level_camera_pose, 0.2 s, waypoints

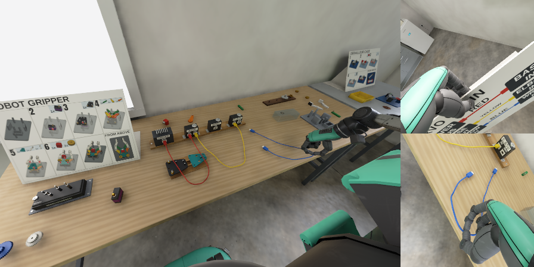R 503 479 382, 20 96 -17, -74 26 61, 0, tips 19 39 107, 22 52 108, 7 45 63, -10 43 56, -22 42 51. L -604 151 -255, 15 99 -1, 98 -15 -8, 0, tips 14 -39 124, 20 -51 126, 4 -52 125, -13 -50 122, -27 -53 109. Base. Camera 532, 2 69 72, 100 -3 0
R626620346520596483426526561000t500500500i500500500m500500500r500500500l500500500 L349538186515599499598485492000t500500500i500500500m500500500r500500500l500500500 B500500500

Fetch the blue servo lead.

R628627343520596482426527561000t500508495i499493496m500500501 Lt501480492i499516493m500503499r501503499
